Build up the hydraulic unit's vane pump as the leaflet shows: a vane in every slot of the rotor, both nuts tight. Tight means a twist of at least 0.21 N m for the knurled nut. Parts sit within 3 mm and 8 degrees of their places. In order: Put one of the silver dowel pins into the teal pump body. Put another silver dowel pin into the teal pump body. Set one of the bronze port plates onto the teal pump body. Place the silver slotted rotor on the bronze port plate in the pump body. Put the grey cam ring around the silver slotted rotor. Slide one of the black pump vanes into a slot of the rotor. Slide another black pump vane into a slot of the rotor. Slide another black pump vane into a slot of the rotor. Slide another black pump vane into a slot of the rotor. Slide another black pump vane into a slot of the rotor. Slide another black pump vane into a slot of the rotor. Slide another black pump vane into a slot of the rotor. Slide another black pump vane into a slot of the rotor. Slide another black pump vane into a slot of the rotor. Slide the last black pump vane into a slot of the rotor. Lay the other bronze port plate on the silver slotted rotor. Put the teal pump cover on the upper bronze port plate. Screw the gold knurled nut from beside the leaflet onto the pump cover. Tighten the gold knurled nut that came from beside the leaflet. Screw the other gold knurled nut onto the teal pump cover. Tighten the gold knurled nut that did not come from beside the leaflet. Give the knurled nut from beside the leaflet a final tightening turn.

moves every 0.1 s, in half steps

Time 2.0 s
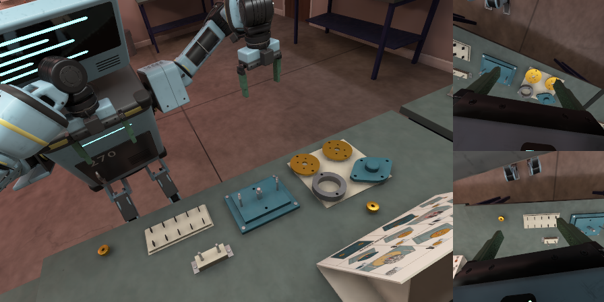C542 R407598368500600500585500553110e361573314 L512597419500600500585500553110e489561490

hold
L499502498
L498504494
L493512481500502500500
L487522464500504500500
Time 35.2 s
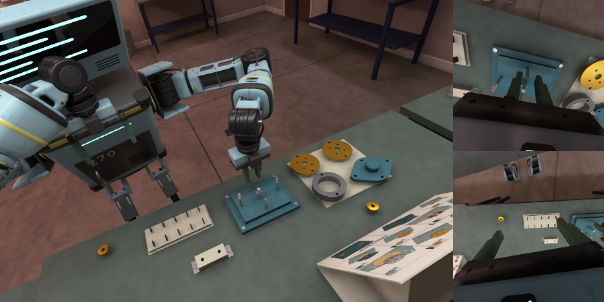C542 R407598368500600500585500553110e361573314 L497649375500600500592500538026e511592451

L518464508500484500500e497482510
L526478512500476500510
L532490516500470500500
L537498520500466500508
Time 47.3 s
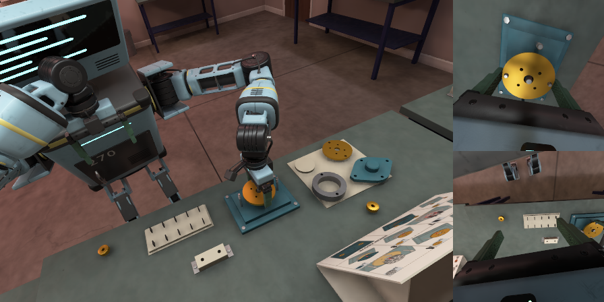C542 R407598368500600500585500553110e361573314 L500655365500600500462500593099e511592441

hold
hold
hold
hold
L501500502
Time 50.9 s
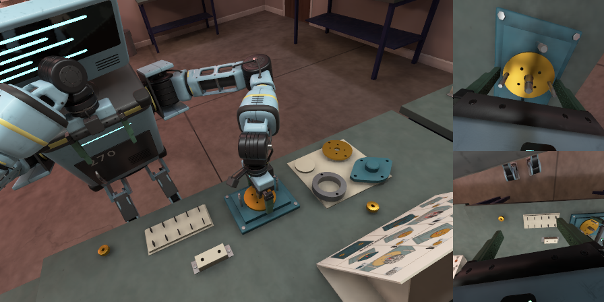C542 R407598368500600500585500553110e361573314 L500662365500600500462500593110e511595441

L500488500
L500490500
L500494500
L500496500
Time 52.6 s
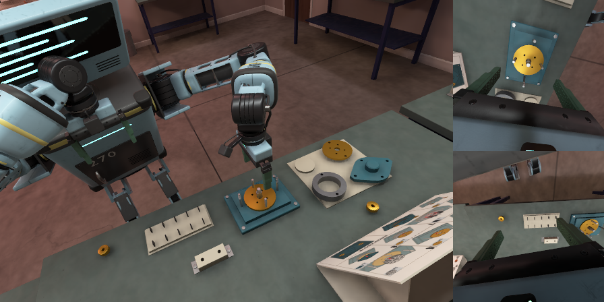C542 R407598368500600500585500553110e361573314 L500633366500600500462500593110e510585442

L500490500
hold
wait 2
B501501500
B503504502
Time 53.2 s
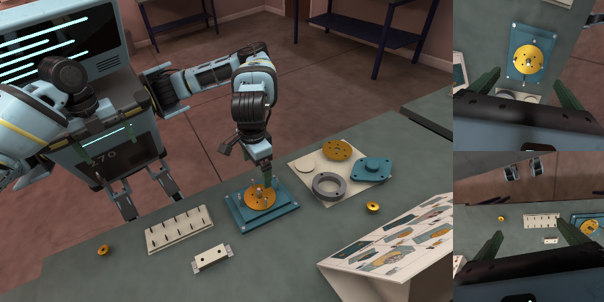C542 R407598368500600500585500553110e361573314 L500632366500600500462500593110e510584442

B506509504
B509514505
B513518506
B516522508
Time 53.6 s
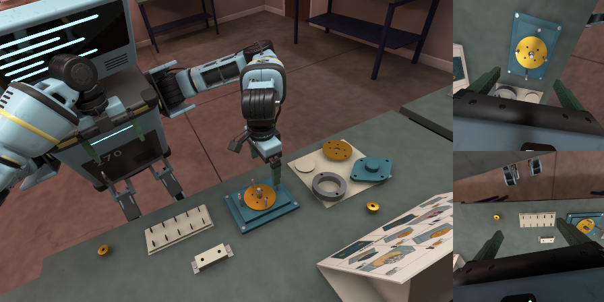C542 R415598368500600500584500555110e369573314 L508632367500600500461500592110e516584444

B518526510
B520530511
B522532512
B524534513
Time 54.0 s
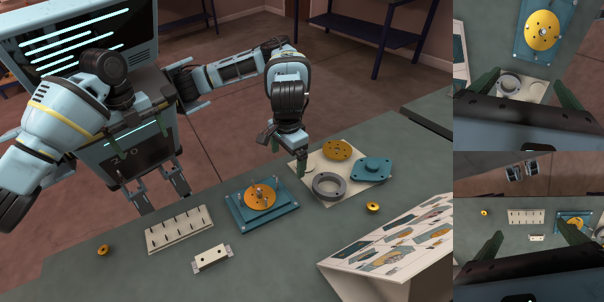C542 R429598369500600500582500557110e388573313 L522632371500600500458500591110e531584448

B525536514
B525537514
B525538514
B526538514
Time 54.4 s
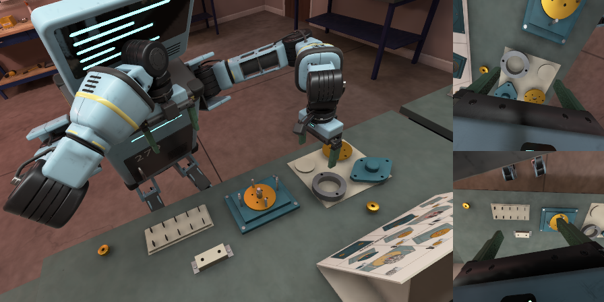C542 R454598372500600500579500561110e413573314 L547632378500600500454500589110e549584454

B525537514
B525535513
B524534513
B522532512
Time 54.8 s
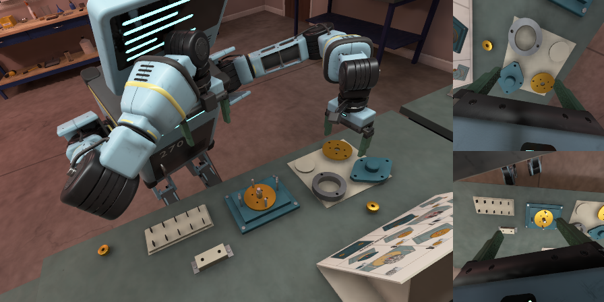C542 R475598375500600500577500564110e436573315 L568632384500600500451500587110e567584461

B519528511
B517524509
B515521508
B512517506
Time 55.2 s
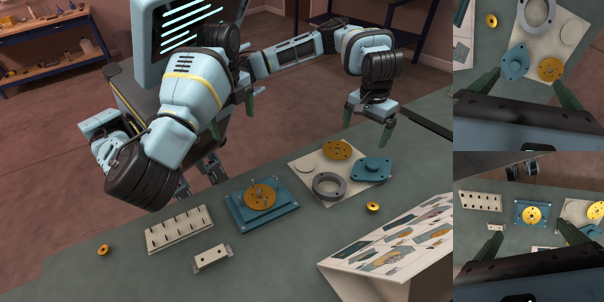C542 R490598377500600500575500566110e453573317 L583632390500600500448500585110e580584467

B508513505
B505508503
B503503501
hold
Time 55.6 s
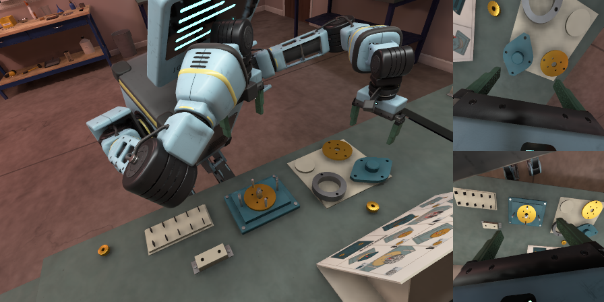C542 R496598379500600500574500567110e459573317 L588632392500600500447500585110e584584469

hold
hold
hold
hold
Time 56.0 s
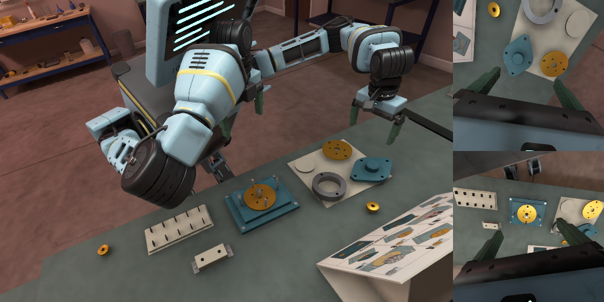C542 R495598378500600500574500567110e459573317 L588632392500600500447500585110e584584468

hold
R500502494e492496496
R499506485e481490490
R497510469500502500500e462484478
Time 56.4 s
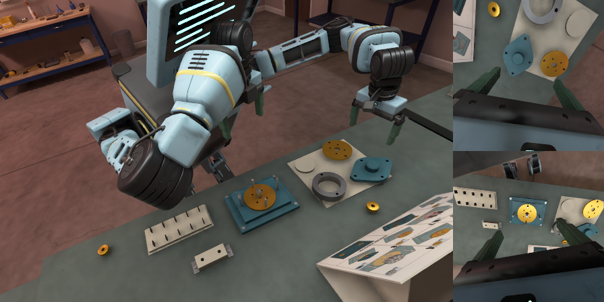C542 R496599377500600500574500567110e457572316 L588632392500600500447500585110e584584468

R494516451500504500495e444478470
R493524430500506500500e427478463
R493528417500506500500e418480464
R491530412500506500500e427502463
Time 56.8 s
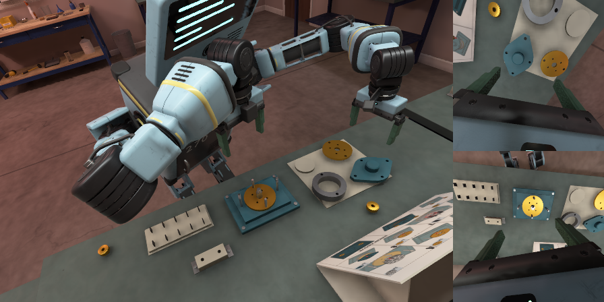C542 R494604363500600500577500564105e442568309 L588632392500600500447500585110e584584468

R492532409500506500495e439526463
R492534409500506500500e447536466
R494534408500506500500
R494532408500506500500
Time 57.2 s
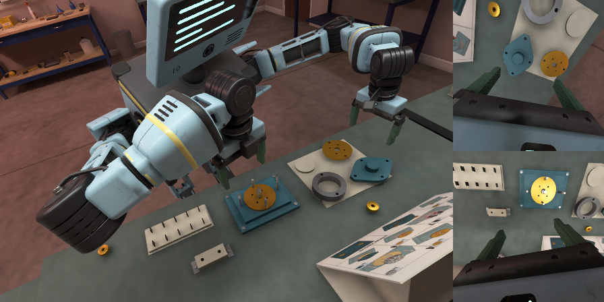C542 R492611343500600501580500561100e430575302 L588632392500600500447500585110e584584468

R492532409498508501495
R492532409498508501500
R492532409500506500500
R492534409500506500500e459526488
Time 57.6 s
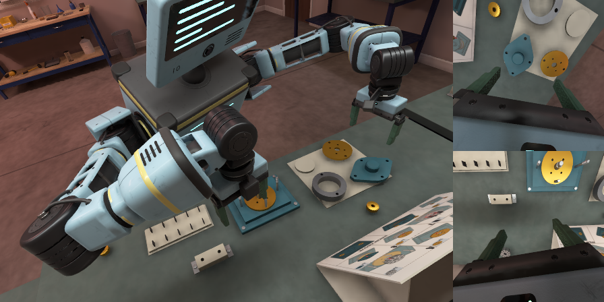C542 R491618323500600501583500556095e421583297 L588632392500600500447500585110e584584468

R491534412497506499495e465520492
R491532412497506499500e467520493
R491532412500506500497e476522494
R492530409500506500500e483518496
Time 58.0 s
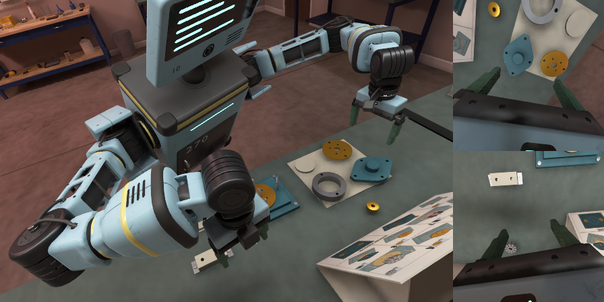C542 R489625304500600501585500553087e414587296 L588632392500600500447500585110e584584468

R492534409498506501500e486518497
R491534412498508501500
R491530414499508498495
R493530413499506498500
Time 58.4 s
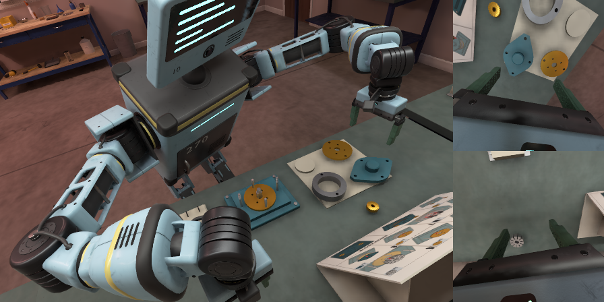C542 R487632287500600500587500549082e411591295 L588632392500600500447500585110e584584468

R493534413498506501500
R495534412498506501500
R496534414498506501496
R495538423
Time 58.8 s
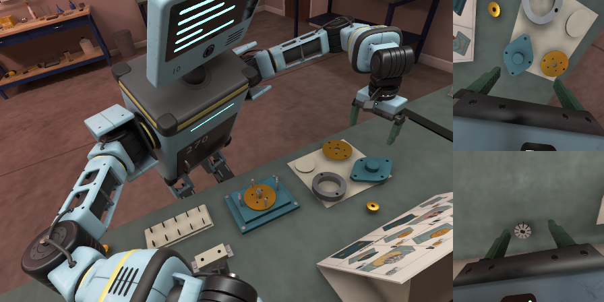C542 R485640265499600501590500544078e415595295 L588632392500600500447500585110e584584468

R495540436499504498500
R496548450
R501550461
R500548472498500501500
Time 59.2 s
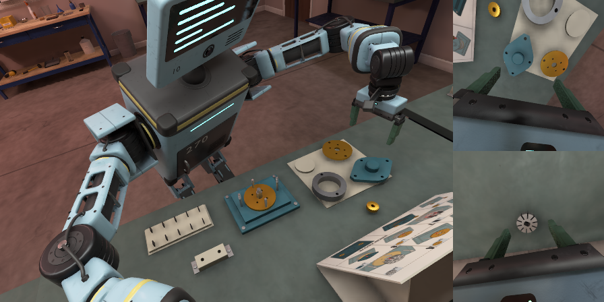C542 R484650254500600501591500542078e419599295 L588632392500600500447500585110e584584468

R501538480
R500526489
R500514494
hold
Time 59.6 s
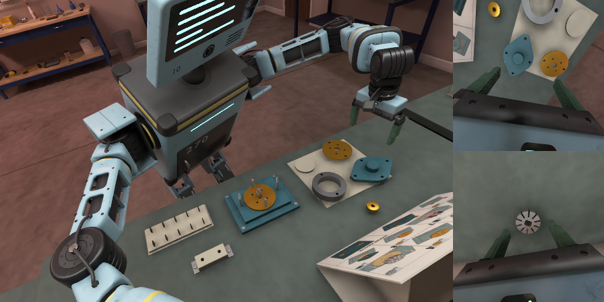C542 R484655251500600500591500542078e421602295 L588632392500600500447500585110e584584468

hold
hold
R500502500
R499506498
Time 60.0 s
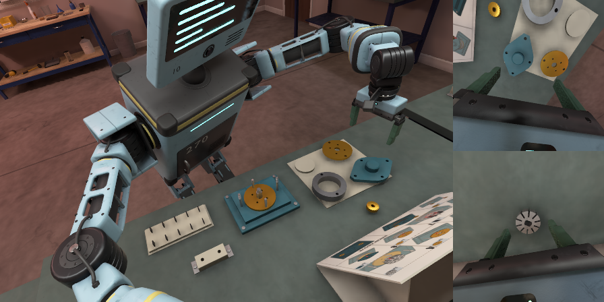C542 R484656251500600500591500542078e421602295 L588632392500600500447500585110e584584468

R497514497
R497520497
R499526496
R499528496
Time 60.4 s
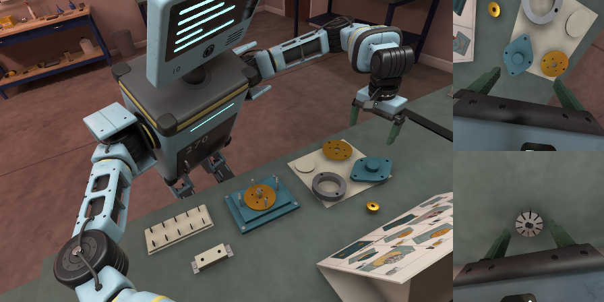C542 R484661250500600500591500542078e421604295 L588632392500600500447500585110e584584468

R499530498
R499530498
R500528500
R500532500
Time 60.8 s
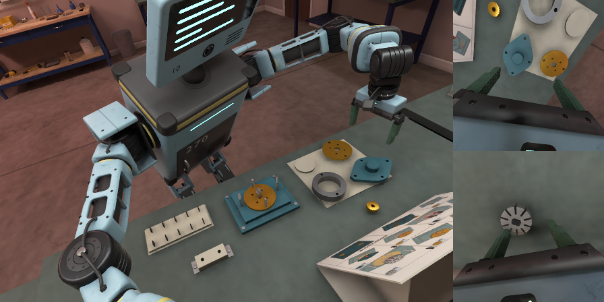C542 R483664249499600499591501542078e422606295 L588632392500600500447500585110e584584468

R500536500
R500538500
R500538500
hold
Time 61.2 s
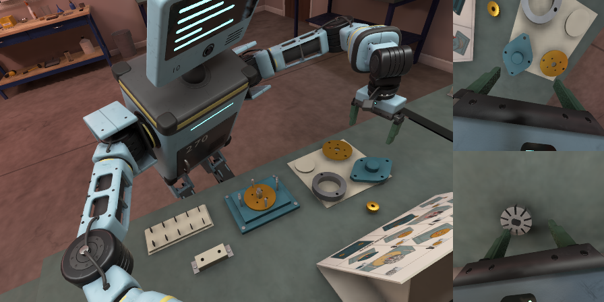C542 R483664249497600498591503542078e423606296 L588632392500600500447500585110e584584468

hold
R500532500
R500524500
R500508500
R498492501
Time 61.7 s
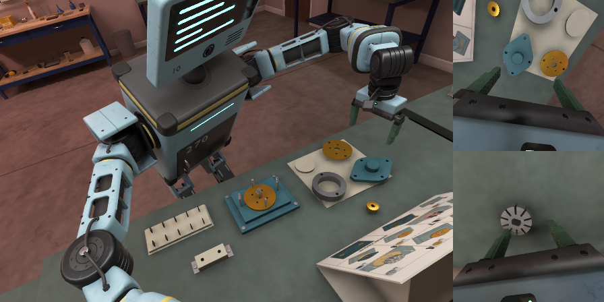C542 R483664249497600499591503542078e423606296 L588632392500600500447500585110e584585468

R491482504504498494500
R483476506502496495500
R476484509501492497500e463486497
R471496509499492498500
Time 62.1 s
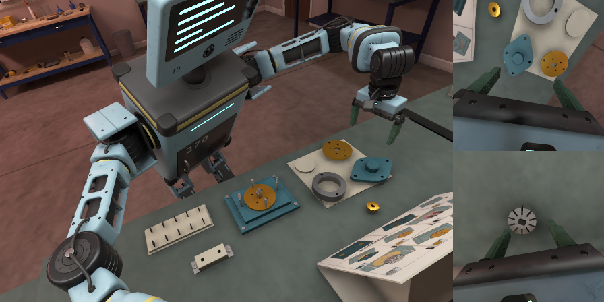C542 R480661251500600500589500545078e417604295 L588632392500600500447500585110e584584468

R477502507500494500500
R484504504
R494500502500498500500
R498500501
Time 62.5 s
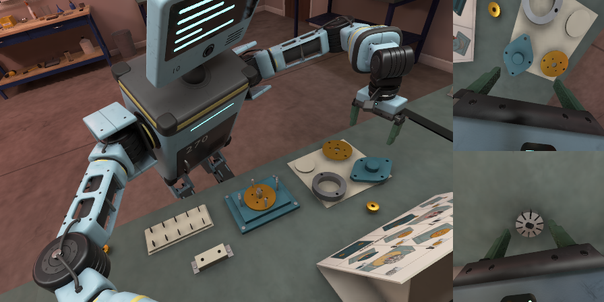C542 R476661251500600500588500548078e412603294 L588632392500600500447500585110e584584468

hold
hold
R500504500
R500508500
R498516501
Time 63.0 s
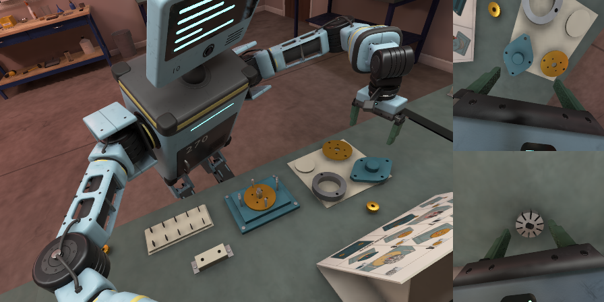C542 R476661251500600500588500548078e412604294 L588632392500600500447500585110e584584468

R499522503
R499526503
R500524500
R500518500
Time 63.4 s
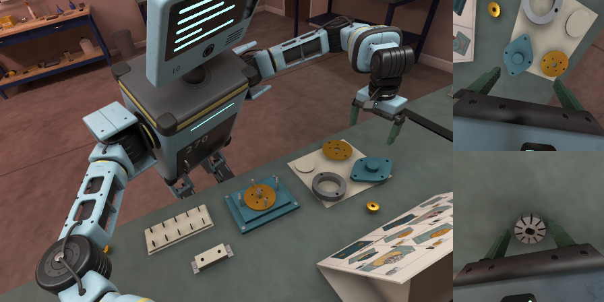C542 R476666252500600500588500548078e412606295 L588632392500600500447500585110e584584468

R500510500
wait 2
R500500500
hold
R500500500500500500460
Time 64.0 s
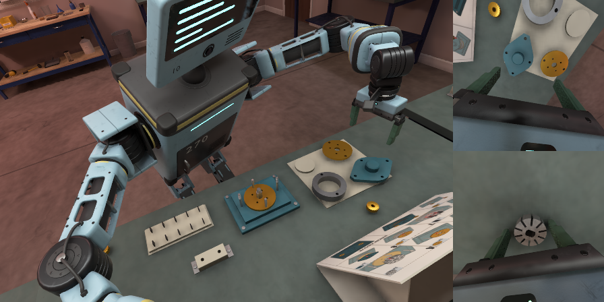C542 R476668252500600500588500548078e412606295 L588632392500600500447500585110e584584468

R500500500500500500460
R500500500500500500460
R498500501500500500460
R498500501500500500490
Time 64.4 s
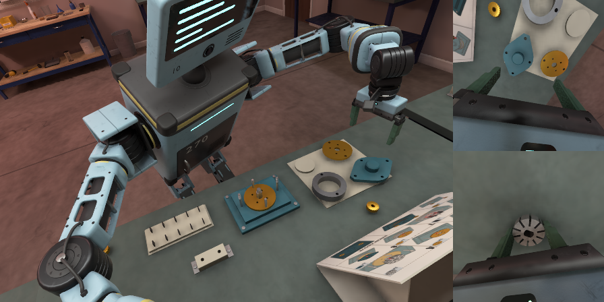C542 R476668252500600500588500548059e412606295 L588632392500600500447500585110e584584468

R500500500500500500490
R500500500500500500490
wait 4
R500498500
R500492500
R501480502
R502466506
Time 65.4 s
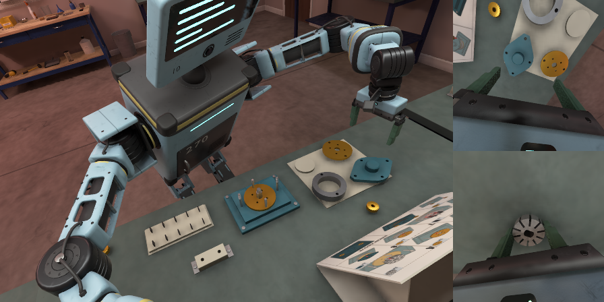C542 R476666252500600500588500548060e411606294 L588632391500600500447500585110e584584468

R504456509
R504450516500498500500
R511452530500494500500
R519460544500492500500
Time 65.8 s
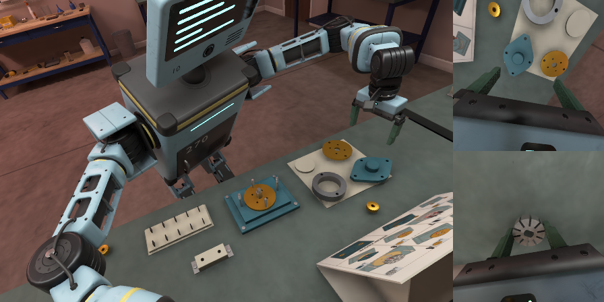C542 R477657256500600500587500550060e410602294 L588632392500600500447500585110e584584468

R530464563500488500500
R535468577502484499500
R538472584503482501500
R539474586500482500500
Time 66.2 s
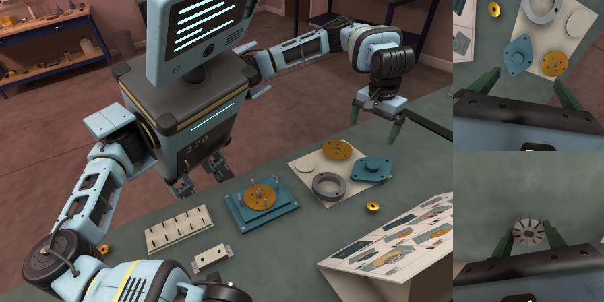C542 R484650271500600500581500559060e411600294 L588632392500600500447500585110e584584468

R539474586500482500500e520484501
R539474586500482500500e522482502
R539474586500482500500e531484503
R539474586502482499500e536488504
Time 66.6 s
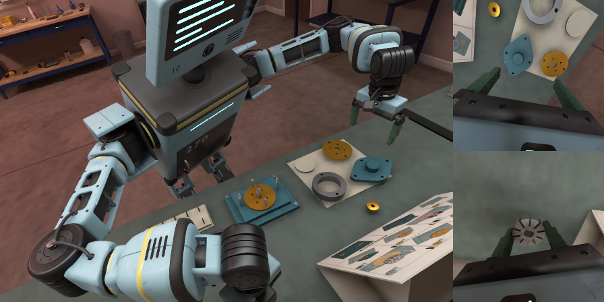C542 R492646288500600499573500568060e416597295 L588632392500600500447500585110e584584468

R540474585502482499500e543488505
R540476585500480500500e548488508
R543478586500480500500e551486511
R544488588500480500500e556490513
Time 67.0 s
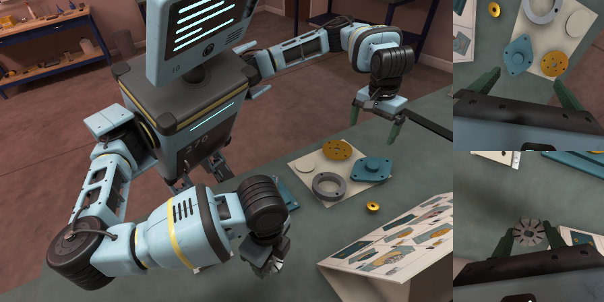C542 R502640309500600500561500579060e426594296 L588632392500600500447500585110e584584468

R546494588500480500500e559494516
R545496586500478500500e563496519
R547496585502478499500e564494523
R545498586502478499500
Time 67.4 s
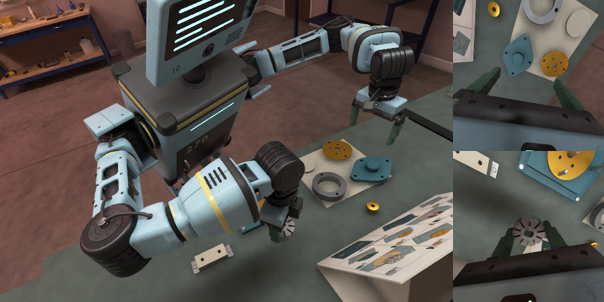C542 R512640328500600500548500588060e440593301 L588632392500600500447500585110e584584468

R547494585500478500500
R546496588500478500500
R547498585500480500500
R545498581500480500500
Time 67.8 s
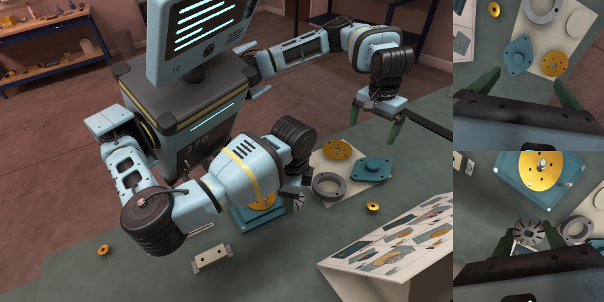C542 R520640344500600500535500594060e455592309 L588632392500600500447500585110e584584468

R539498571500482500500
R529498555499486498500
R519498533499490498500
R511498517502494499500
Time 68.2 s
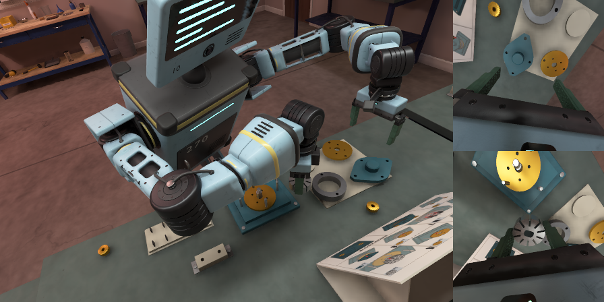C542 R528640358500600499522501598060e464592316 L588632392500600500447500585110e584584468

hold
R501498502500500500500
hold
hold
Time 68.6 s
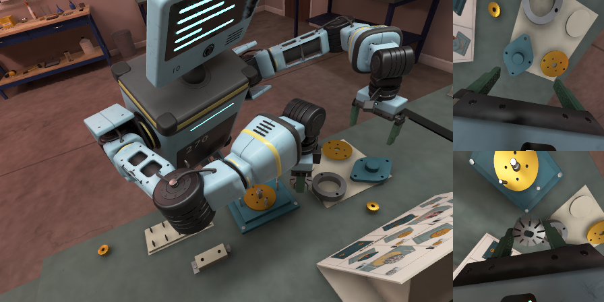C542 R529640359500600500521500598060e465592317 L588632392500600500447500585110e584584468

B498501496
B491504483
R498496501 B482509466
B474513450
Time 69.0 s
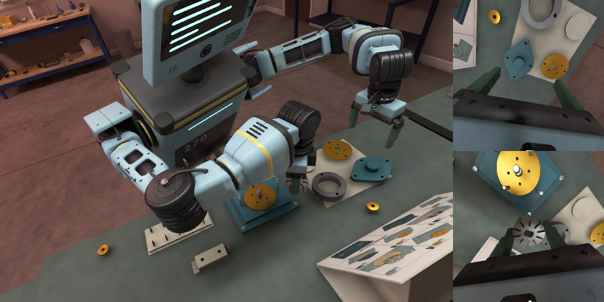C542 R524640358500600500526500597060e458592320 L585632388500600500452500587110e585584465

B469516440
B467518435
B467518435
B470516441
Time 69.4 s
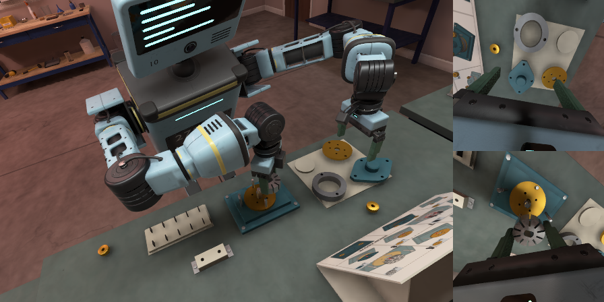C542 R508640360500600500542500591060e433592334 L572632379500600500467500594110e585584454

B475513451
B483509467
B492504484
hold
